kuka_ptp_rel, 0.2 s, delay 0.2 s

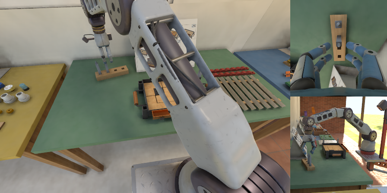R joints -26 52 54 0 74 12, 957 320 125, -1 0 -100, 97 24 -1, 39, tips 18 -27 146, 18 27 146, -18 27 146, -18 -27 147. Torso joints 355. Base. Camera 308 179 503, 65 -9 -76, -14 -99 0

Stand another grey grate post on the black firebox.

PTP_REL {A1 -0.01, A2 0.31, A3 0.52, A4 0.00, A5 -0.84, A6 0.00}
GRIP(21.4)
SET_thumb({thumb_x 0.0, thumb_y 4.6, thumb_z -0.6})
SET_index({index_x 0.0, index_y -6.7, index_z -0.9})
SET_middle({middle_x 0.0, middle_y -6.7, middle_z -0.9})
SET_ring({ring_x 0.0, ring_y 7.0, ring_z -1.8})
